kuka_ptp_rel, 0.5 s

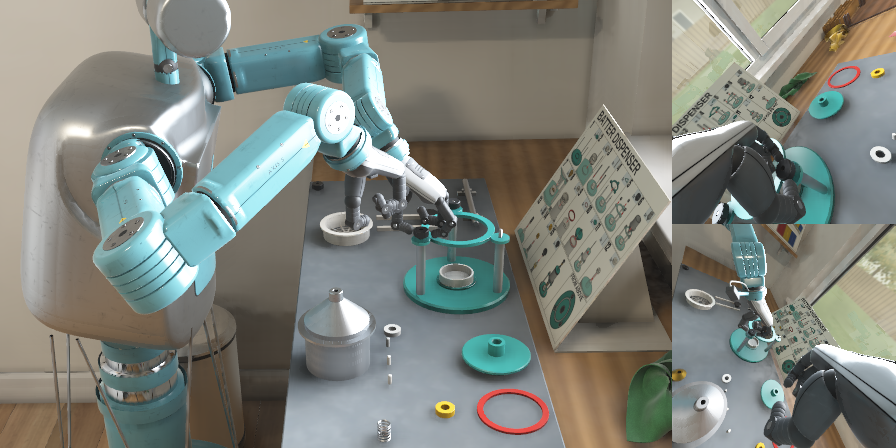R joints 122 78 -79 120 105 -76 5, 450 -291 273, 0 0 -100, 77 64 0, 13, tips 17 27 106, 17 67 108, 6 43 74. L joints 111 11 -97 100 61 -72 77, 529 -54 129, -1 0 -100, -94 33 1, 17, tips 17 -24 107, 17 -70 108, 6 -43 74. Torso joints 199. Base. Camera 437 -1474 865, -3 89 -45, 100 2 -3

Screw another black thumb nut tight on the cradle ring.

R: PTP_REL {A1 0.03, A2 0.01, A3 0.02, A4 0.05, A5 0.00, A6 -0.02, A7 0.05}
R: GRIP(13.4)
L: PTP_REL {A1 -4.03, A2 -19.44, A3 4.14, A4 -23.20, A5 5.07, A6 -35.03, A7 43.07}
L: GRIP(10.4)
L: SET_thumb({thumb_x 1.1, thumb_y -4.3, thumb_z -0.5})
L: SET_index({index_x 1.3, index_y 4.4, index_z -0.2})
